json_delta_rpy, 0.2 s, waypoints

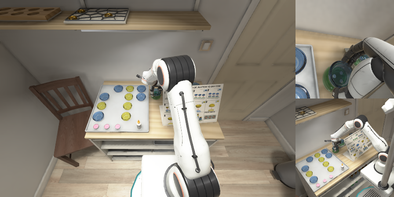R 730 79 57, 0 0 -100, 76 -65 0, 78, tips 21 16 177, 33 116 178, 9 114 178, -14 57 90, -30 57 81. Base. Head 0 50. Camera 19 157 828, 64 0 -77, 0 -100 0

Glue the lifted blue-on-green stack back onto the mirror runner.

{"arm": {"position": {"x": 0.0, "y": -0.3, "z": 0.9}, "grip": 0.46, "thumb": {"thumb_x": 0.9, "thumb_y": 17.7, "thumb_z": -2.0}, "index": {"index_x": 0.0, "index_y": -9.9, "index_z": -1.1}, "middle": {"middle_x": 0.0, "middle_y": -8.8, "middle_z": -2.1}, "ring": {"ring_x": 0.0, "ring_y": 0.0, "ring_z": -4.0}, "little": {"little_x": 0.9, "little_y": 0.5, "little_z": -2.7}}, "base": {"forward": 0.1, "left": 0.0, "turn_left": 0.0}}
